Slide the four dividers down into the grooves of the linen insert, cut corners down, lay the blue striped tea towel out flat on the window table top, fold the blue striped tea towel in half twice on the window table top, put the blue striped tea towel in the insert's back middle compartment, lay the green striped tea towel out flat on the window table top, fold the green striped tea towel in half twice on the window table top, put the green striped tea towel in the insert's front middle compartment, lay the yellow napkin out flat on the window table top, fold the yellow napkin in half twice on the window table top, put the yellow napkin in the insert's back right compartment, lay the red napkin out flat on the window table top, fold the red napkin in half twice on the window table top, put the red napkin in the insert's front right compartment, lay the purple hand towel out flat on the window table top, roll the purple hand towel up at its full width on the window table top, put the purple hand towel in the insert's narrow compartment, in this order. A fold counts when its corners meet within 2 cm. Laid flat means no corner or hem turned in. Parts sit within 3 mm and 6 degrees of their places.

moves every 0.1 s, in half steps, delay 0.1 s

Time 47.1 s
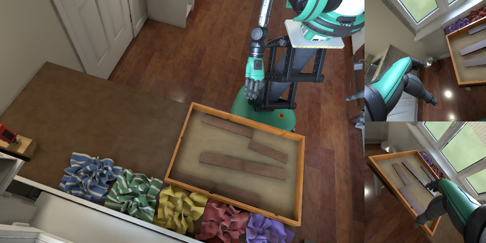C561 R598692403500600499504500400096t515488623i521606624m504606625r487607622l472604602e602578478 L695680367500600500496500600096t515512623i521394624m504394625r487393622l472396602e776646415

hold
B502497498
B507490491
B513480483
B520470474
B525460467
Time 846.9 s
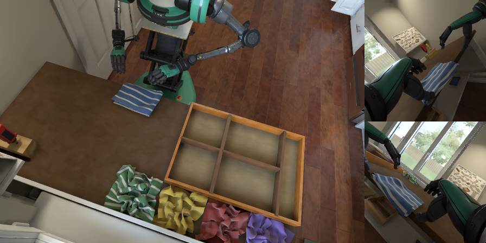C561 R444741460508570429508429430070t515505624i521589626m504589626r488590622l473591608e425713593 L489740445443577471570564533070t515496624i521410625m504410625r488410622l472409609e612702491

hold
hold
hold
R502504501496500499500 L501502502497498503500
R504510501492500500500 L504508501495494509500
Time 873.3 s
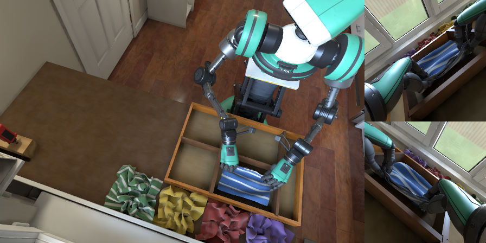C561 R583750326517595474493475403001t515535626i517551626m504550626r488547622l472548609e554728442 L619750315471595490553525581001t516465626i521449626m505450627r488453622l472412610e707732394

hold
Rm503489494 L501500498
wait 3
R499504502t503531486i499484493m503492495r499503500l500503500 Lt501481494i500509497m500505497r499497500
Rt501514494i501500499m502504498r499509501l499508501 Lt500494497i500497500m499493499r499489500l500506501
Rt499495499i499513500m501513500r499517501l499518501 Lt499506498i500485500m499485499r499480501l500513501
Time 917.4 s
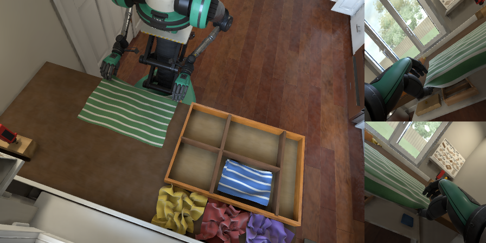C561 R425754457479576439476435428040t515519624i521574625m504575625r487575622l472577609e444714587 L516754428480576439524565572040t515481624i521426625m504426626r488425622l473423609e585715539

R499498502496502501500e462494502 L503498503496500501500e499496504
R502498509491502504500e509492507 L506500508491500504500e488492520
R507500519486500504500e523484515 L508502517486500504500e495486519
R511498526481498507500e473478515 L506500523479500507500e535484487
R510488522474498509500e425476508 L502490521473500507500
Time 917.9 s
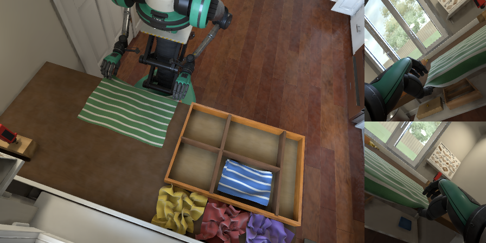C561 R426754460477571434477430433040t515519624i521574625m504575625r487575622l472577609e442712589 L517754430479571433523570568040t515481624i521426625m504426626r488425622l473423609e584713542

R505472512473498509500 L499474510473502509500
R501466504475500507500 L499464504474502509500
R501464502477500506500 L501464504477500508500
R501466502477500506500 L501466502479500507500
R500474500482500505500 L500474500484500506500
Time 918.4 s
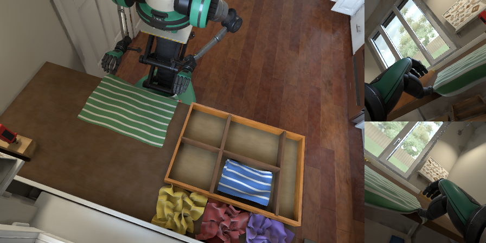C561 R427745462473553419483415450040t515519624i521574625m504575625r487575622l472577609e427708589 L517745432474552419517585550040t515481624i521426625m504426626r488425622l473423609e596710532

R500484500489500503500 L500484500489500503500
L500492500
hold
hold
hold
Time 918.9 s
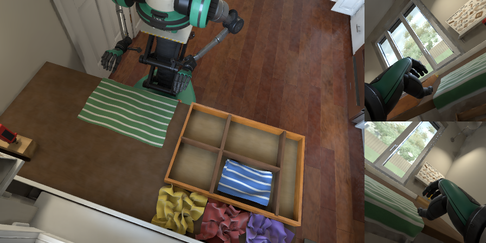C561 R427742462472546416485411456040t515519624i521574625m504575625r487575622l472577609e424708588 L517742432473546416516589544040t515481624i521426625m504426626r488425622l473423609e598710530

hold
hold
hold
L500502500
hold
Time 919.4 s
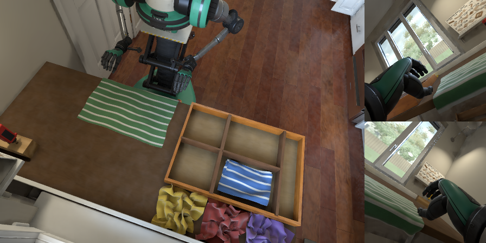C561 R427742462472547416485411456040t515519624i521574625m504575625r487575622l472577609e424708588 L517742432473547416516588544040t515481624i521426625m504426626r488425622l473423609e598710530

hold
hold
hold
hold
hold
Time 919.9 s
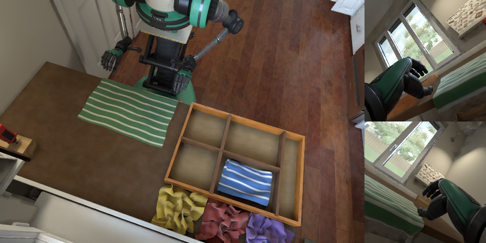C561 R427742462472547416485411456040t515519624i521574625m504575625r487575622l472577609e424708588 L517743432473547416516588544040t515481624i521426625m504426626r488425622l473423609e598710529

hold
hold
hold
hold
hold
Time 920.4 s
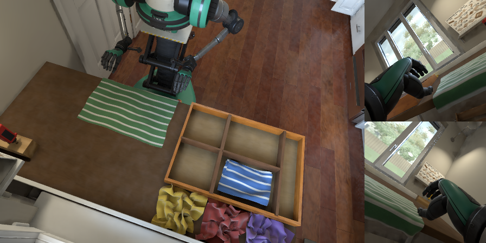C561 R427742462472547416485411456040t515519624i521574625m504575625r487575622l472577609e424708588 L517743432473547416516588544040t515481624i521426625m504426626r488425622l473423609e598710529

hold
hold
R496496486504500499500t500502500i500498500m500498500r500496500l500497500 L496494486504500499500t500497500i500502500m500504499r500503500l500502500
R490492470509500498500t500508500i500492500m500492500r500491500l500491500 L489488472509500498500t500491500i500508500m500509499r500508500l500507500e475516514
R485488452516500496500t500512500i500488500m500488500r500487500l500488500e548532491 L479484457514500496500t500488500i500511500m500512500r500512500l500511500
R482486445518502495500t500511500i500488500m500488500r500489500l500488500 L475484449518500495500t500489500i500511500m500511500r500512500l500511500
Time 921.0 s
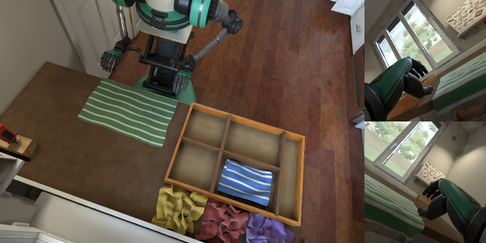C561 R426742459472549417485413453035t515522624i521571625m504572625r487570622l472573609e425709588 L516742429473549417516587547033t515478624i521429625m504430625r488429622l473426609e596712531

R483484449516500494500t500509500i500495500m500495500l501494500 L476482452516500494500t500498500i500501500m501500500r500506500l500506500e415540534
R486488461516500496500t500503500i500495500m500495500l501497500e585538472 L482484460514498496500t501489497i500506499m500502499r500504500l500505500e415534530
R487486465511500497500t500503500i500497500m500497500e574534467 L485484467511500497500t500498500i500504500m500503500e417530520
R489478464507500496500t500505499i500496499l500499500e499528468 L485482467509500498500t500498500e455528491
R488478455510500494500t499500500i500499500 L481480457513500498500t500499500i500501500m500501500e522534429
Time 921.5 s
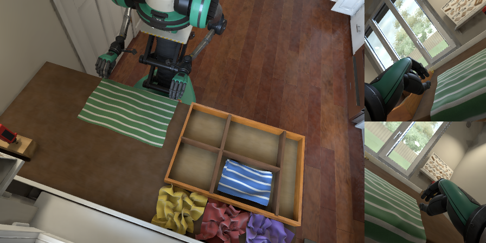C561 R422739446474562426480421442009t515534624i521558625m504559625r487559622l473561609e444721580 L510738417475562425519579559009t516465624i521441625m504440625r488441622l472439610e573723537

R482486439523500494500t499500500 L469486439523500494500t501486495i499507497m500503498
R479494428529500492500 L462494429530502490500t500501500i500501500m499500500
R480500426534500491500 L462500429532502488500t500496499i500503499m500502500
R482504431532498488500 L465502434532500488500t501491497i500506498m500503499
R481504436532498488500 L468504437530500490500t501487495m501504498
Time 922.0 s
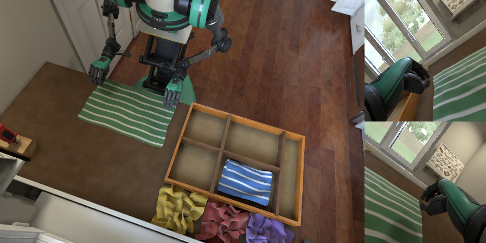C561 R418737432478575438476434428008t515535624i521558626m504558625r487559622l473561609e413725562 L503736403479576438524565572002t516461622i521444624m504442625r488441622l472439610e583730506

R479508436530500488500 L469506435530502490500t499507503i500496502m500498501
R480510432530500490500 L467508432532502490500
R480510430530500490500 L465508432532500490500t500508503
R480506432530500490500 L467508432529500492500
R479506434530500490500 L469508433529500492500
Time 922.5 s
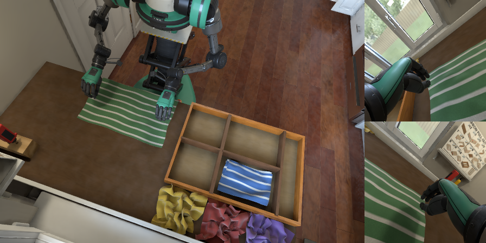C561 R413740415486591462471459413008t515535624i521558626m504558625r487559622l473561609e402725535 L495739387488592462529540587006t515463624i521442625m504442625r488441622l472439610e572732477

R480506432530500490500 L470508431529500492500t500501500
R482512432530500490500 L469514433530500490500
R483524435528500489500 L472526438530500490500
R486536448526500491500 L476536452527500493500
R489546466521500493500 L485544467520500495500
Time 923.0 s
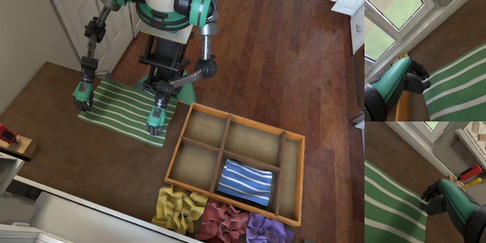C561 R408744399495599488469487406008t515535624i521558626m504558625r487559622l473561609e403721509 L487744370496599488532512594008t515465624i521442625m504442625r488441622l472439610e554726456

R494546484514500496500 L493544481512500495500
R496538493507502498500 L497536489507500496500
R497522497502502499500 L498520493
R498510499 L499510498
R500502500500500500500
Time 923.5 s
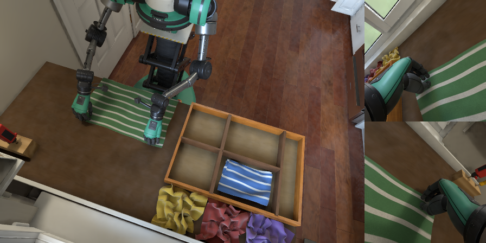C561 R406755394499600500468500405008t515535624i521558626m504558625r487559622l473561609e406719501 L485754365500600500532500595008t515465624i521442625m504442625r488441622l472439610e548722451

hold
hold
R499500502
R499502502 L500500500502500501500
R500504500 L500502500
R500504500 L500504500
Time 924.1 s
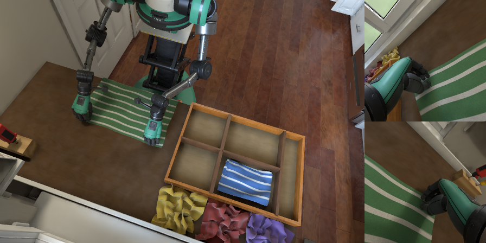C561 R406755394499600500468500405008t515535624i521558626m504558625r487559622l473561609e406720501 L485754365500600500532500595008t515465624i521442625m504442625r488441622l472439610e548722451

R500504500
Ri500501500 L500504500
R500504500
R499504496 L499504496
R496504491 L498506493
